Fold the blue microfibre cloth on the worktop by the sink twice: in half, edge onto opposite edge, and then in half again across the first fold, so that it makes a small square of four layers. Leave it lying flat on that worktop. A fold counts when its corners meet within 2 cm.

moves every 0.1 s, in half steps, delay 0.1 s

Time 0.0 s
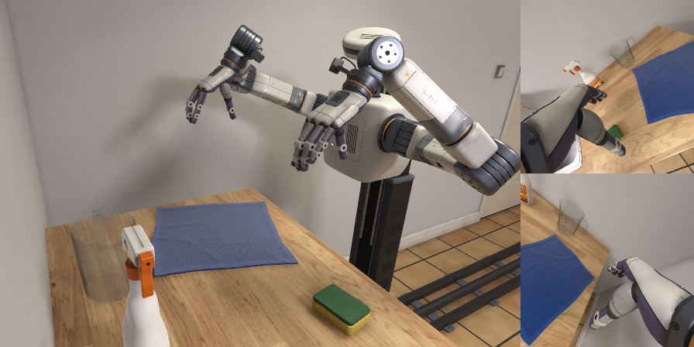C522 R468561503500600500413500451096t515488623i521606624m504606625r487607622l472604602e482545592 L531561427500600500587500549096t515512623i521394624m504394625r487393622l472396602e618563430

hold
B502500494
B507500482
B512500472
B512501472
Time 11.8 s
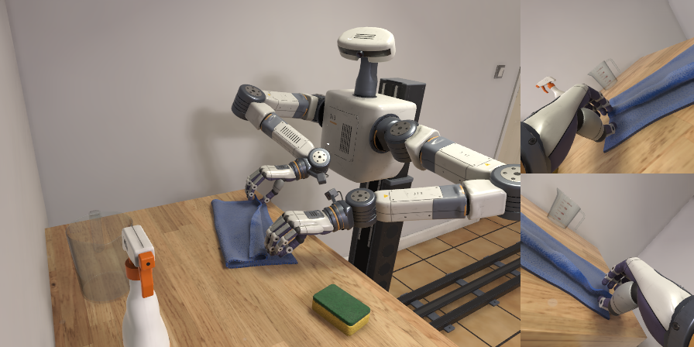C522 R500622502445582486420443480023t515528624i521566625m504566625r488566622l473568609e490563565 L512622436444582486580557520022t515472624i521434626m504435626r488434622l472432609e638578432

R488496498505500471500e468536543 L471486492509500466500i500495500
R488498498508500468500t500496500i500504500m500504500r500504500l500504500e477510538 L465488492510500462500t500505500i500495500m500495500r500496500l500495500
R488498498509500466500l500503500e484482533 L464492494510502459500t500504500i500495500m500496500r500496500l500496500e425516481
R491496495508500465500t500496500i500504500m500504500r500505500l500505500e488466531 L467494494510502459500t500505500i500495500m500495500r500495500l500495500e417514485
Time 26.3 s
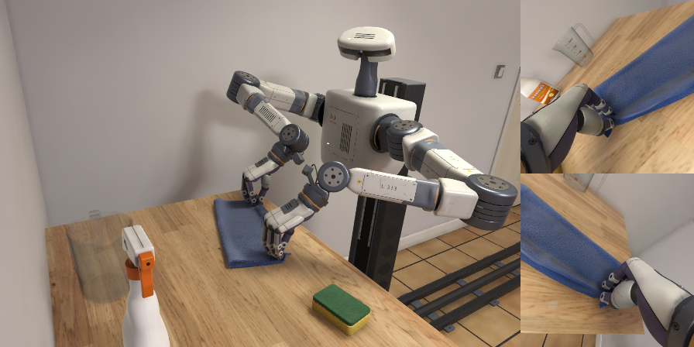C522 R498624501493600498403493476000t516534626i522550625m505550626r488547622l472549610e485553577 L512624439493600498597507524000t515464625i521449626m504449626r487453621l472451609e620582428

R504506501t499490498i499518501m500517499r499522500l499520501 L503504500t500511499i500482501m500485500r500482500l499481501
R504506501t499486499i500518500m500515499r500518500l501519499 L504504501t500514499i500481500m500486499r500482500l501482499
R504502501t500486500i500517498m500515500r501511499l502511499 L507504501i500482498m500485500r501489499l502489499
R504500501t500494500i500513498m500512500l501505499 L507502501t500505500i500488497m500488500r500494500l502494499
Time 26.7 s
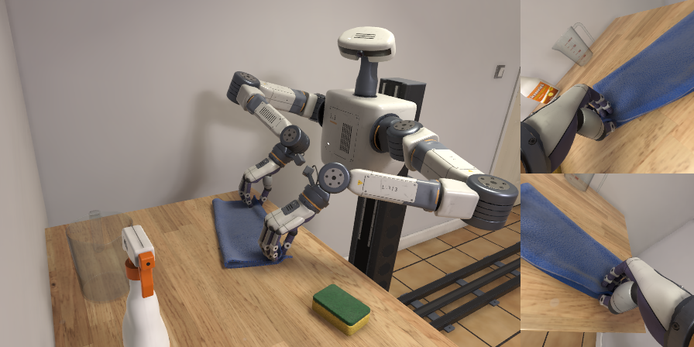C522 R499625501493600498403493476025t515526624i521566626m504566625r487568622l472570610e485553576 L513625439493600498597507524025t515474624i521433626m504435624r487433622l471431610e621582428

R506500502t500499500i500509498m500509500 L507502501m500490500
R507502501r500501500l500501500 L506500502r500499500l500499500
R507500501i499500500 L506500502i500501501m500498501
R507500501i500495501m500500501 L506500502i500505502m500500501
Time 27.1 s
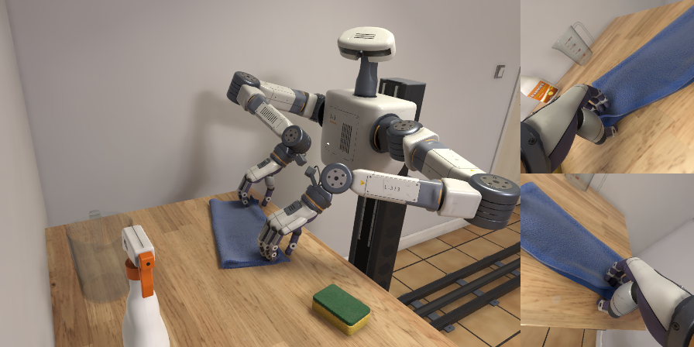C522 R500625502493600499403493476039t515523624i521577624m504576624r487571621l472573609e486553576 L515625440493600498597507524039t515477624i521424624m504424624r487430622l472427609e623582428

R507500501i500494501m500498500 L507500501m500502501
R507500501i501494501m500497500 L507500501i500505501m500503500
R506500502i500495501m500496500 Li500504500m500504500
R504502501m500497501 L504502501m500504500
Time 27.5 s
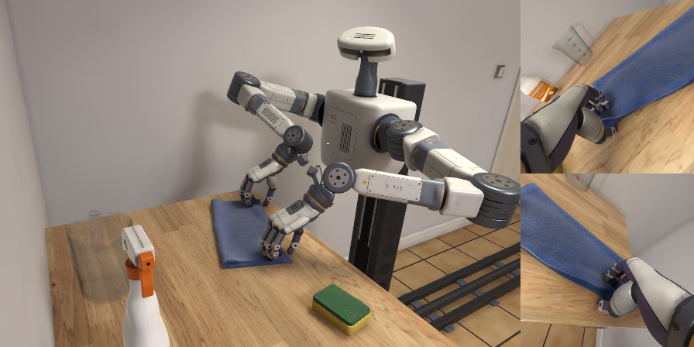C522 R502625502493600498403493476035t515523624i521572625m504574625r487571621l472573609e486553575 L516625440493600498597507524035t515477624i521428626m504426625r487429622l472427609e624581428

R502502501i500497500m500497501 Li500503500
Lm500502500
hold
Ri500499500m500499500 Li499500500m500501501
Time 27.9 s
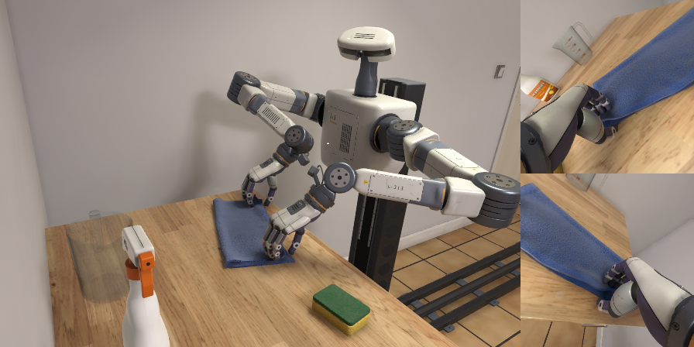C522 R502625502493600498403493476032t515523624i521569626m504570625r487571621l472573609e486553575 L516625440493600499597507524032t515477624i521431626m504430626r487429622l472427609e624581428

hold
R500500500 L500500500m500501500
R500494500500500497500i499500500 L500496500500500497500
R503490500501500496500 L502490501501500496500i500499499
R512490502501500496500i500501500 L509490502501500496500
R522494505501500496500m500501500 L522494505501500496500
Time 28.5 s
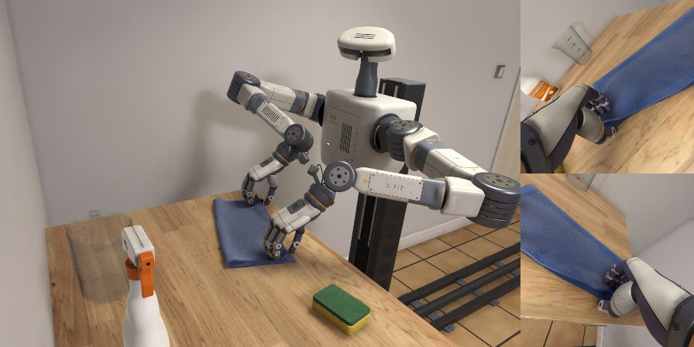C522 R502623502495600499403495476032t515523624i520569626m504570625r487571621l472573609e486552576 L517623440495600499597505524032t515477624i520431625m504430625r487429622l472427609e624581428

R535498508501500496500 L535498508501500496500i501499500
R542498511502500494500 L544498509502500494500m500499500
R545498511502500494500 L545498511i500500501
R542494511 L544494509501500496500
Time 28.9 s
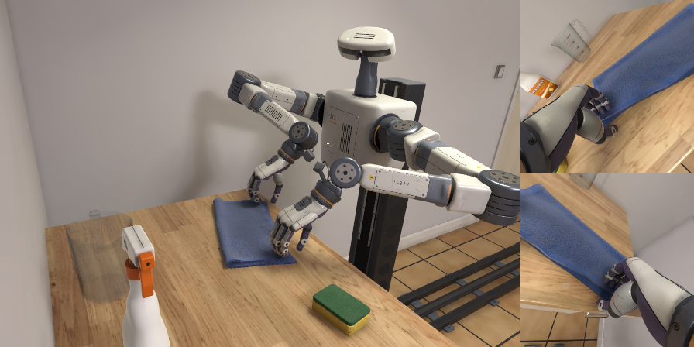C522 R509623504498600500403498475032t515523624i521570626m504571625r487571621l472573609e487552574 L523623442498600500597502524032t515477624i521430625m504430625r487429622l472427609e630579430

R532484508500500497500 L532484508
R517472504 L517470504500500497500
R496460499501500496500 L496458499501500496500
R479454494 L478454495
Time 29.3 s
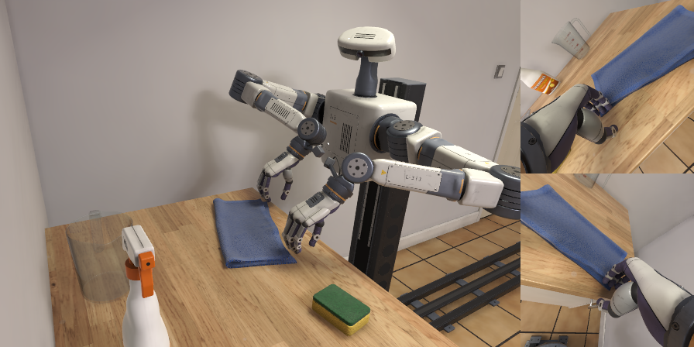C522 R515618505500600500403500475032t515523624i521570626m504571625r487571621l472573609e488550574 L529618443500600500597500524033t515477624i521430626m504429625r487429622l472427609e633577430

R469460493 L469462493
R469472493501500498500 L469472493501500498500
R481486495 L481486495
L491494498
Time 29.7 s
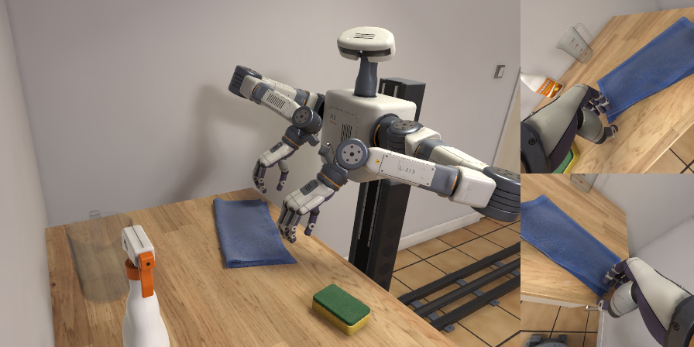C522 R510612504502600501403502476032t515523624i521570626m504571625r487571621l472573609e487547577 L524612442502600501597498524033t515477624i521430626m504429625r487429622l472427609e626578428

hold
hold
hold
R484510497500500497500 L484510495500500497500
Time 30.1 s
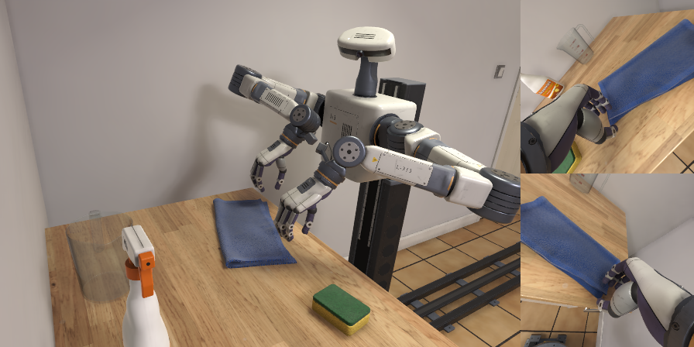C522 R509612504502600501403502476032t515523624i521570626m504571625r487571621l472573609e487547577 L523612442502600501597498524033t515477624i521430626m504429625r487429622l472427609e626578428

R471520492501500493500 L469520491501500493500
R462538490502500491500 L459538487502500491500e452514492
R465550490502500494500 L460550489502500494500e460512496
R478548495501500496500 L476548491501500496500e480506497
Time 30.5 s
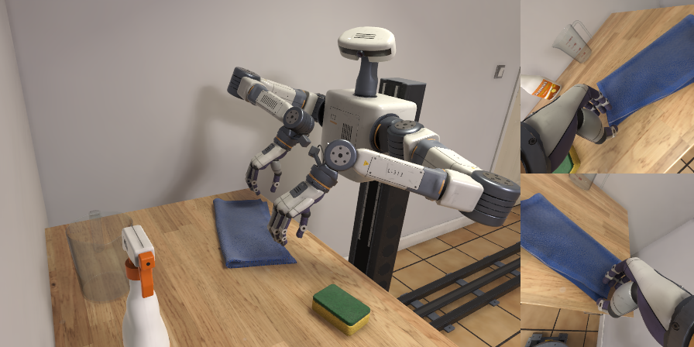C522 R504617503506600502403506476032t515523624i521570626m504571625r487571621l472573609e484552579 L518617440506600501597494524033t515477624i521430626m504429625r487429622l472427609e618581427

R491536498 L493536497e493506499
R500524500 L500524500
R502518501 L500518503
R500514500 L502514501
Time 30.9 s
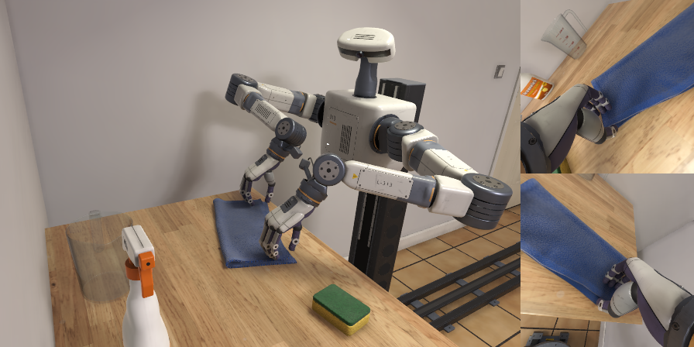C522 R502623502507600502403507476032t515523624i521570626m504571625r487571621l472573609e484555579 L516623439507600502597493524033t515477624i521430626m504429625r487429622l472427609e617582427

R500506500
Ri500501500
Li501499500
hold
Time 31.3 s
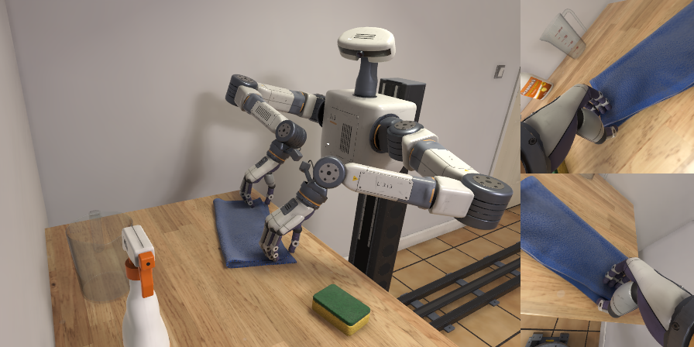C522 R502624502507600502403507476032t515523624i521570625m504570625r487571621l472573609e484556579 L516624439507600501597493524033t515477624i521430626m504429625r487429622l472427609e617582427

R500504500500500503500i500501500 L500506500500500503500
R503506500498500509500 L502508501499500507500
R503508500497500510500t500505500i500495500m500495500r500495500l500495500 L502510501498500509500t500495500i500505500m500505500r500505500l500505500
R498506499 L498508499
R494506498r500495500l500495500 L494506498i500505500r500505500l500505500
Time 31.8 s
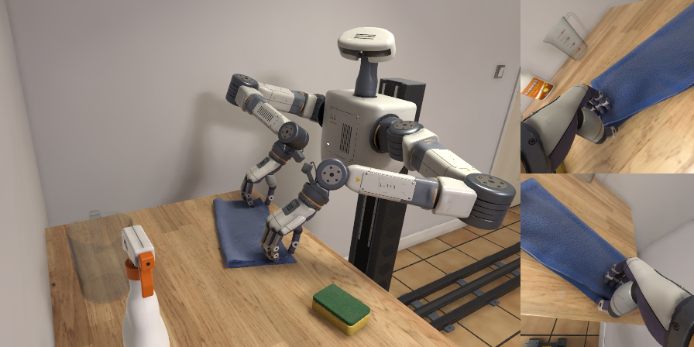C522 R502625502501600500403501475028t515525624i521568625m504568625r487569622l472571609e484555577 L516625439502600500597498524028t515475624i521432626m504432625r487432622l472430609e620582428

R491506498t500504500i500495500m500496500r500495500l500494500 L494506498t500496500i500505500m500504500r500505500l500505500
R493506499t500504500i500495500m500496500r500495500l500494500 L494506498t500496500i500505500m500504500r500505500l500505500
R493504499t500504500i500496500m500497501r500495500l501494500 L494506498t500496500i500505500m500504501r500505500l500505500
R494504498t500504500i500495500m500497501r500495500l501494500 L493506497t500496500i500505500m500504501r500505500l500505500
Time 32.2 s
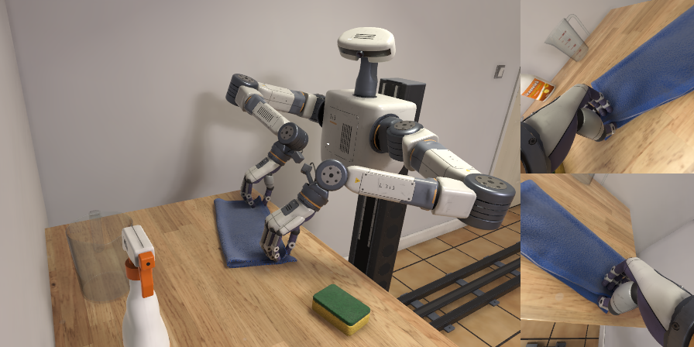C522 R501625502501600500403501475017t515530624i521561625m504562625r487562622l472563609e484555578 L515625439501600500597499524017t515470624i521438625m504438625r487438622l472436609e618582427

R494504498t500504500i500496500m500496501r500495500l500494500 L494506498t500496500i500505500m500504501r500505500l500505500
R494506498t500504500i500496500m500496500r500495500l500494500 L494506498t500496500i500505500m500504500r500505500l500505500
R493506499t500504500i500495500m500496500r500495500l500494500 L494506498t500496500i500505500m500505500r500505500l500505500
R493504499t500505500i500496500m500496500r500495500l500494500 L494506498t500495500i500506500m500505500r500505500l501505500
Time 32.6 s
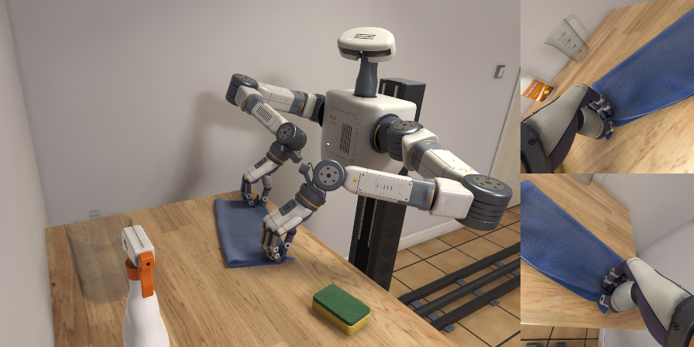C522 R500625501501600500403501475007t515534624i521556625m504556625r487556622l472556610e484555578 L513625439501600500597499524007t515466624i521444626m504443625r487444622l472442609e617583427

R494504498t500505500i500496500m500496501r500495500l500494500 L494506498t500495500i500506500r500505500l501505500
R494504498t500506500i500495500m500496501r500495500 L494506498t500494500i500506499m500505500r500506500l500505500
Rt500508499i500495499m500495500r500495500 Li500506498m500505500r500505500l500505500
Rt500504499i500494499m500495500r500496500 Lt500497499m500505500
